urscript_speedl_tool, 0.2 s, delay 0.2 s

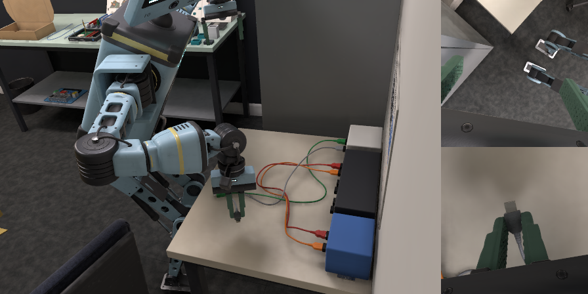R -41 750 783, 0 98 -20, -100 -1 -5, 17. L -41 496 1394, 6 95 -32, -99 0 -17, 110. Base. Camera 819, -6 56 82, 99 11 0

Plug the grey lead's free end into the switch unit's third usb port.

speedl(in_tool([0.033, -0.174, 0.012, 0.27, -0.03, -1.27]), a=5) # right
rq_move(255) # right
speedl(in_tool([0.000, 0.000, 0.000, 0.00, 0.00, 0.00]), a=5) # left
rq_move(0) # left
set_base([0.000, 0.000, 0.00])
